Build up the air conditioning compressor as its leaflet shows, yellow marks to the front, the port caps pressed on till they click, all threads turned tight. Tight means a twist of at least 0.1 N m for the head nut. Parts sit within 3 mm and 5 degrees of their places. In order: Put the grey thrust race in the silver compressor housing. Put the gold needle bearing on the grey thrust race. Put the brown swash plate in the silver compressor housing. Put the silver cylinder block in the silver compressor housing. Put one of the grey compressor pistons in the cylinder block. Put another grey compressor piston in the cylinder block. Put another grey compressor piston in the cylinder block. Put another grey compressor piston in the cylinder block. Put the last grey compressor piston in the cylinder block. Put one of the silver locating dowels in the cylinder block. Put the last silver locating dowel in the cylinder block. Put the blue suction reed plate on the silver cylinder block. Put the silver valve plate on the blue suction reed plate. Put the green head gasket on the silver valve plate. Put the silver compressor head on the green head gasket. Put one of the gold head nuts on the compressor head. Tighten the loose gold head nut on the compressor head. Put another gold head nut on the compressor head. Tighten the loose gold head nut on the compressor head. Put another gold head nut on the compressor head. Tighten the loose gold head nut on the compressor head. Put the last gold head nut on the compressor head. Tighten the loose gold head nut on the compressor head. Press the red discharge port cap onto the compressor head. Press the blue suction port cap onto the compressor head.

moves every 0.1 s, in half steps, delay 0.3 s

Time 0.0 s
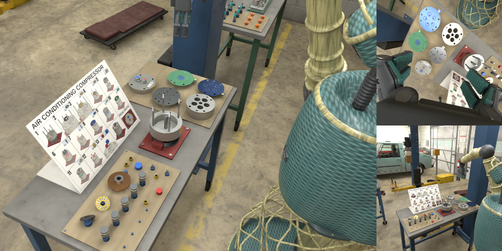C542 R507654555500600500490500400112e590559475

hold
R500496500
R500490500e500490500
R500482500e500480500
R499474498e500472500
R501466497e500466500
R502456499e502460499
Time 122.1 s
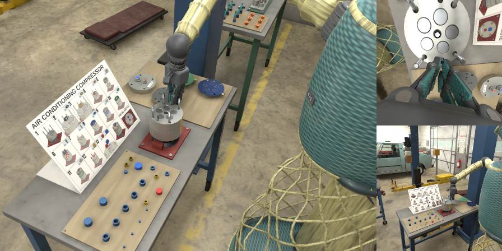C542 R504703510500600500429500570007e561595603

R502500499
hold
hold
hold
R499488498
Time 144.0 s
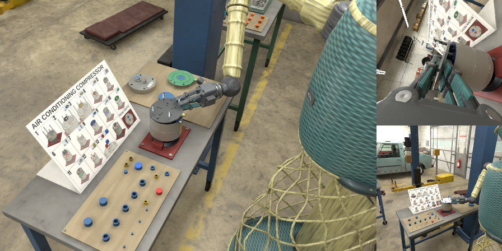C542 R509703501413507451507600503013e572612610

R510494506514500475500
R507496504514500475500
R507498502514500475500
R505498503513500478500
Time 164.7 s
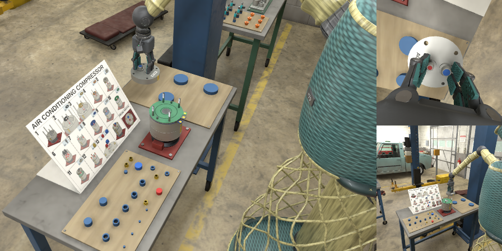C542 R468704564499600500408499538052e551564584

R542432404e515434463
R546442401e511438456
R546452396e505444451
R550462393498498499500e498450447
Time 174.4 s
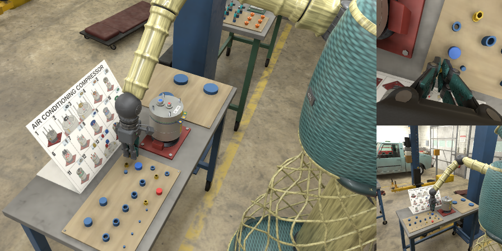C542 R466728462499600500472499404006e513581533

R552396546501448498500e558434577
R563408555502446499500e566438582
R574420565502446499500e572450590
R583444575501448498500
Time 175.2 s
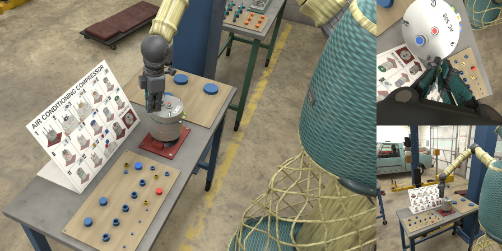C542 R487688482499600500540500408006e537558564

R527508522502486499500
R513506509502494499500
hold
hold
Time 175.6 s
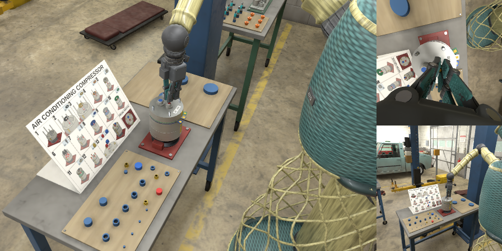C542 R501687495499600499564500423006e549558579

hold
R508500508
R516502514
R524504520
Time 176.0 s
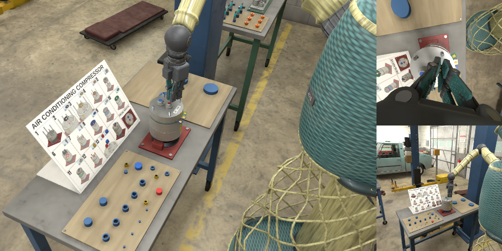C542 R503688496500600500566500425006e550558580

R527504522
R516508514
R507514504
R502518499
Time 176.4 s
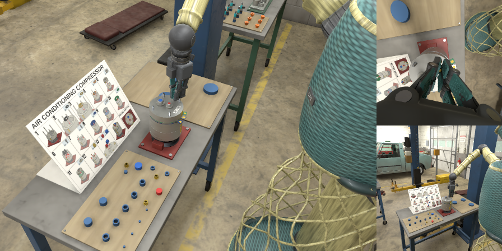C542 R507689500499600500566500425006e553559583

R499518498
R500518500
R500516500
R502510499
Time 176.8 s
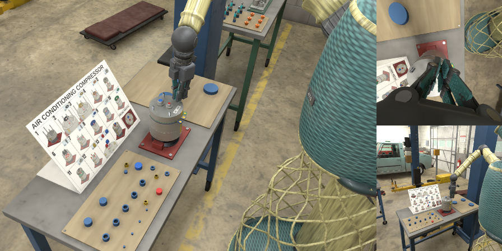C542 R508692501500600500566500425006e553560584

hold
R502502501
hold
R502502501502506499500
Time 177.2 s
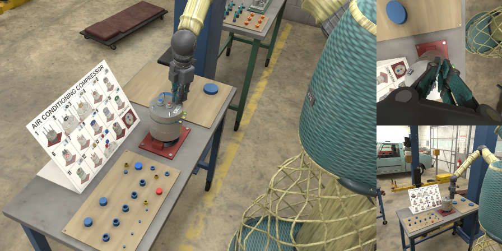C542 R508694501500600500566500425006e552561584

R502502501500544500500
R502502501500582500500
R502502501499598498500
R502502501499602498500
R502502501499602498500
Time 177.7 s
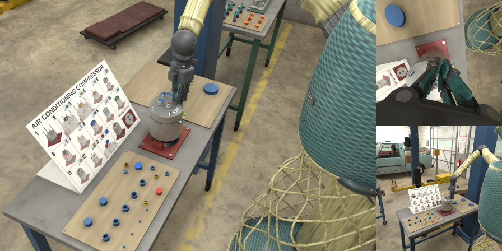C542 R508695501499600500555500416006e552561583

R502502501499604498500
R502502501500604500500
R502502501500604500500
R502502501498602499500
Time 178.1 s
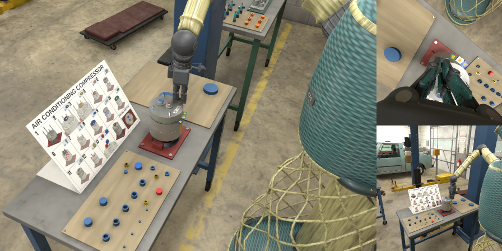C542 R508695501500600500482500402006e551559582

R502502501498602501500
R502502501500604500500
R502502501499604498500
R502502501499602498500
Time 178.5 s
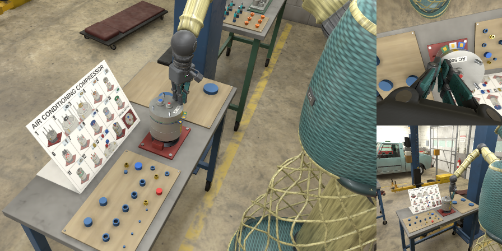C542 R508695501500600500413500451006e550556579

R502502501500604500500
R502502501498602501500
R502502501498604499500
R502502501499604498500
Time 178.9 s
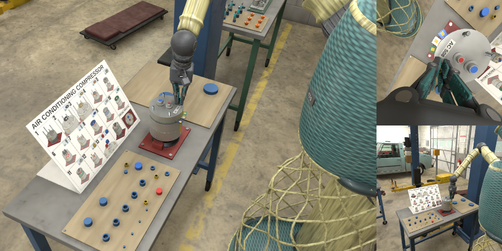C542 R508695501500600501402500517006e550555577

R502502501500602500500e497490490
R502502501500602500500
R502502501499602498500
R502502501498604499500
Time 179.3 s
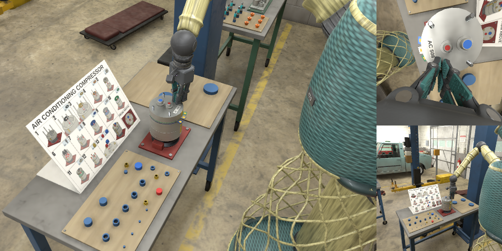C542 R508695501500600501442500582006e549552574

R502502501498604501500
R502502501500604500500
R502502501499604498500
R501502502499602498500
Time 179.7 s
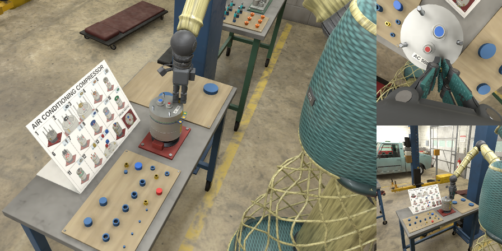C542 R508695501500600500516500599006e548549572

R501502502499602498500
R501502502500604500500
R501502502500584500500
R501502502500544500500
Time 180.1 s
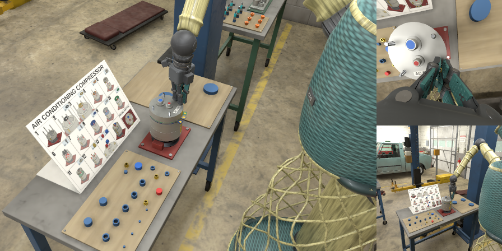C542 R508695501500600500586500550006e547543565

hold
hold
R500500500
hold
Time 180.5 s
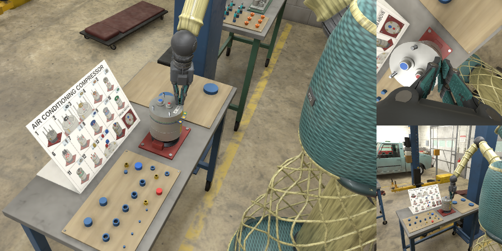C542 R508695501500600500600500505006e546540561

hold
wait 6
R500500500500458500511
R502500499500418500500
R502500501500404500500
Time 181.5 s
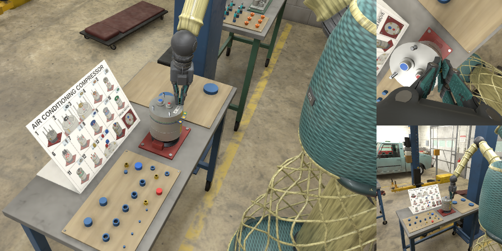C542 R508695501500600500600500504006e546540560

R502502501502400499500
R499500498502398501500
R499498496501398502500
R501498498500400500500
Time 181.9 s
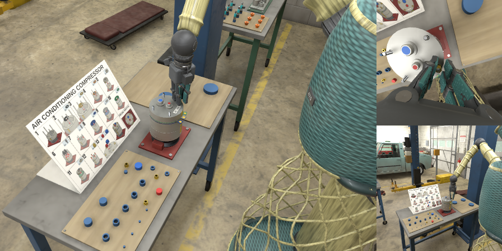C542 R509695501500600500580500560017e547544566

R502500499500398500500
R501500502502398499500
R500498500502400501500
R499498498501400502500
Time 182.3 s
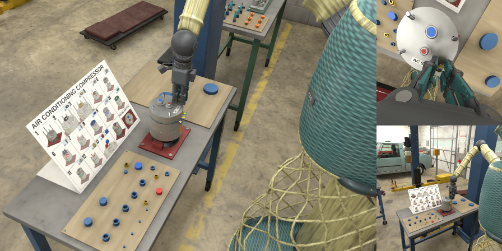C542 R509695501500600500515500599017e548548571

R501500498500400500500
R500500500502398499500
R500500500502398499500
R499500498500398500500
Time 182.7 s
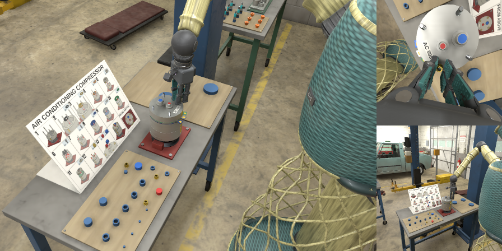C542 R509695501500600500442500581017e549552575

R501500498500400500500
R502498499500400500500
R500500500500398500500
R500500500502398501500
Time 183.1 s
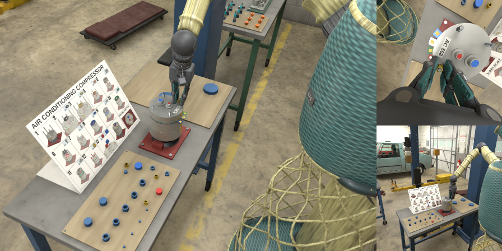C542 R508695501500600500401500516017e550555578

R499500498502398501500
R499500498500400500500
R500500500500400500500
R500500500501398502500
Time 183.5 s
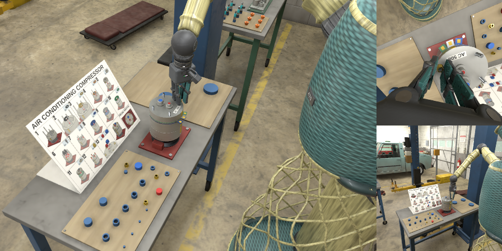C542 R508695501500600501425500434017e551558580

R502500499502398501500
R501498498502400499500
R499498498502400499500
R500500500500398500500
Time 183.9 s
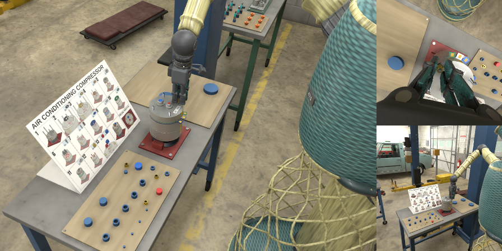C542 R509695501500600500492500400017e551560582

R502500499500416500500
R500500500500456500500
R499500498
hold
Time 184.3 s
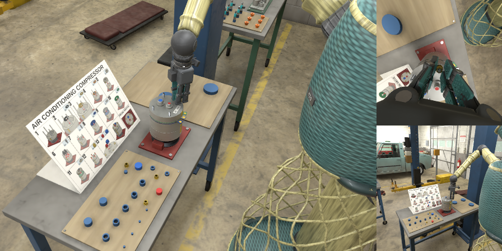C542 R509695501500600500560500420017e552561583

R501500498500500500500
hold
R500498500500516500483
R498498501500556500500
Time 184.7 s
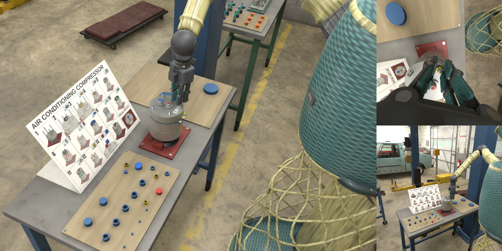C542 R508695501500600500565500424017e552561583

R500500500500588500500
R501500502500600500500e499496498
R501500502500604500500
R501500502500604500500
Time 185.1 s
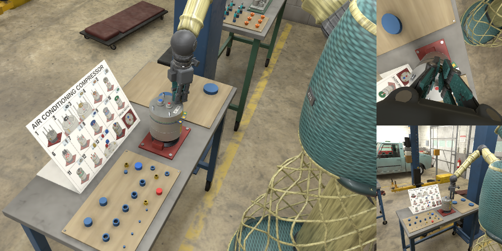C542 R508695501500600500541500409009e551561583

R501500502499602498500
R501498502499602498500
R501498502500602500500
R501498502500602500500
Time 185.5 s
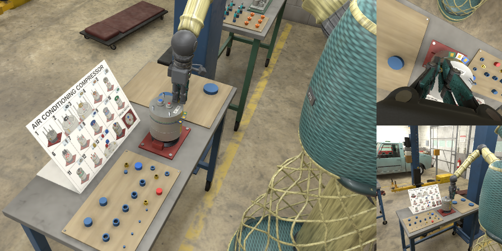C542 R508695501500600500465500406008e551559582

R501498502500604500500
R501498502498602501500
R501498502498602501500
R501498502500604500500
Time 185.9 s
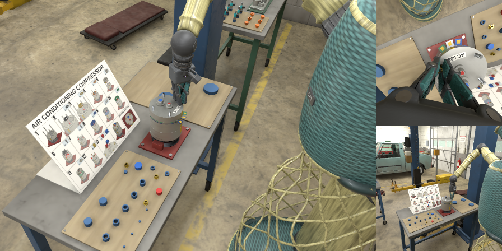C542 R508695501500600501406500467008e550557579

R501498502500604500500
R501498502500602500500
R501498502499602498500
R501498502499602498500
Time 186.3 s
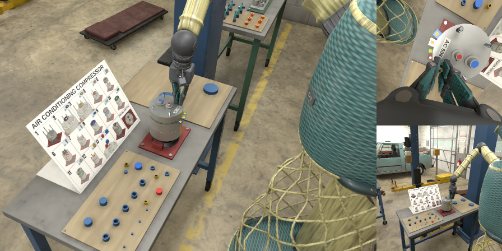C542 R508695500500600500406500535008e550555578

R502498501500604500500e499490490
R502498501500604500500
R503498503500602500500
R502498501500602500500
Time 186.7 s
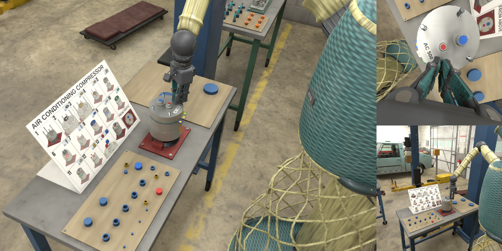C542 R508695500500600500467500594008e549551574

R502498501499602498500
R502498501499602498500
R502498501500602500500
R502498501500602500500
